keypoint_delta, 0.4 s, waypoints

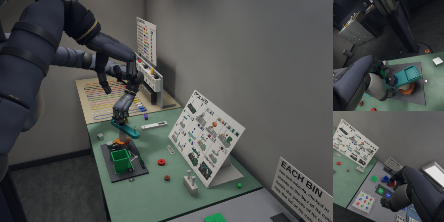R -110 231 560, 0 100 0, 93 0 37, 23, tips 14 21 124, 15 74 125, 6 43 74, -10 40 66, -21 39 59. L -212 621 1076, 1 100 0, 61 -1 79, 26, tips 15 -18 124, 15 -75 125, 6 -44 73, -10 -41 62, -22 -40 57. Base. Camera 788, 1 47 88, 100 -1 0

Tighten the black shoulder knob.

R499500501496499497504499501t500500500i500500500m500500499r500500500l500500500 L500497498469499507528499497t500500500i500500500m500500501r500500503l501500502 B500500500
